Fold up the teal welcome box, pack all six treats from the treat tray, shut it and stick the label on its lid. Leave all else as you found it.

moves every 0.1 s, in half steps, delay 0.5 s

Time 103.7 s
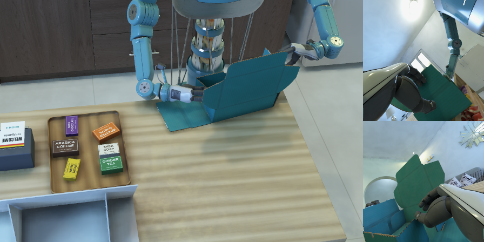C547 R542840602593518531536460416014t519537622i521566625m505567625e481804663 L604831629428562470558578524052t515487625i521420625m504419625e650806715

hold
Lm500499500
Li500498501
L497504497
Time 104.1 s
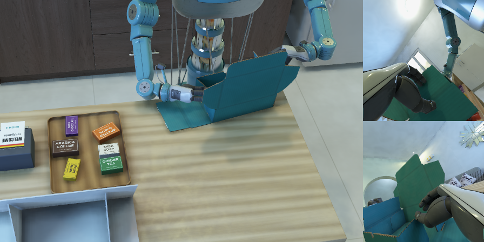C547 R542840602593518531536460416014t519537622i521566625m505567625e481804663 L597831626429564472560577524052t515487625i521421625m504420626e647807711

L482514488
L468524481501500497500i500498500
L468522481505498487500
L479516487509498476500
L486516493513500470500i500500499
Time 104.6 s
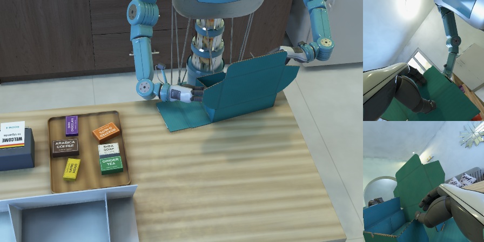C547 R542840602593518531536460415014t519537622i521566625m505567625e481804663 L596832626429564472560577524052t515487625i521420626m504419625e647807710

L489516496514500468500i500501500m500501500
L489516496513500466500i500501500m500502500
L489518496513500466500
L489518496514500468500m500503500
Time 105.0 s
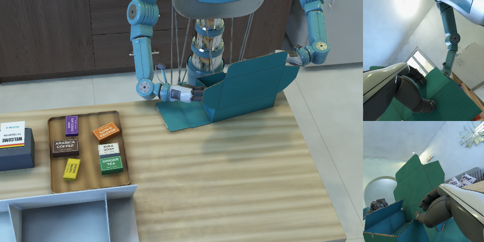C547 R542841602593518531536460415016t519536622i521566625m505567625e481804663 L591835623433569473564573526053t515487625i521419626m504419625e645807707

L488518497514500468500
L488520499514500468500
L492522497514500468500
L494524496512500468500
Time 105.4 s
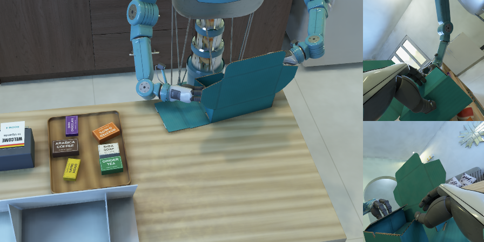C547 R542841602593518531536460415016t519536622i521566625m505567625e481804663 L589839622451585480579553531053t515487625i521419626m504419625e650803704

L493524494513500470500
L496516495509500481500
L499506498503500492500
hold
